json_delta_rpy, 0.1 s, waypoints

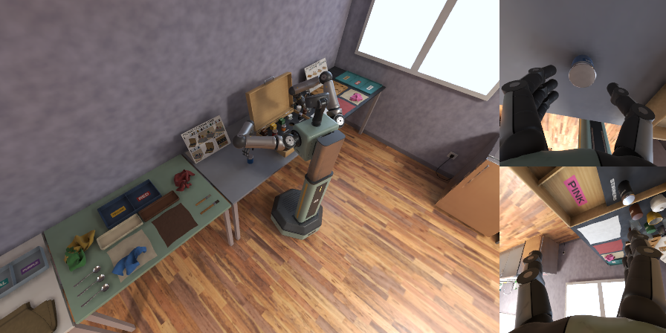R 504 -301 302, -10 -56 -82, 99 -17 0, 126, tips 0 -76 145, 23 74 147, 0 74 147, -23 74 147. L 395 369 129, 0 0 -100, 40 -92 0, 79, tips 0 49 145, 23 -48 147, 0 -48 147, -23 -48 147. Base. Camera -871 1065 1618, 57 -31 -76, -49 -87 -1

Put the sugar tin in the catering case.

{"right": {"position": {"x": 0.2, "y": -0.7, "z": -0.2}, "rotation": {"roll": 0.0, "pitch": 0.2, "yaw": -0.1}, "grip": 0.99, "thumb": {"thumb_x": 0.0, "thumb_y": 0.1, "thumb_z": 0.1}, "index": {"index_x": 0.0, "index_y": -0.1, "index_z": 0.1}, "middle": {"middle_x": 0.0, "middle_y": -1.0, "middle_z": 0.2}, "ring": {"ring_x": 0.0, "ring_y": -1.0, "ring_z": 0.2}}, "left": {"position": {"x": -1.9, "y": -0.5, "z": -13.3}, "grip": 0.65, "thumb": {"thumb_x": 0.0, "thumb_y": 2.1, "thumb_z": -0.1}, "index": {"index_x": 0.0, "index_y": -1.4, "index_z": -0.1}, "middle": {"middle_x": 0.0, "middle_y": -1.4, "middle_z": -0.1}, "ring": {"ring_x": 0.0, "ring_y": -1.2, "ring_z": -0.1}}, "base": {"forward": 0.0, "left": 0.1, "turn_left": 0.0}}
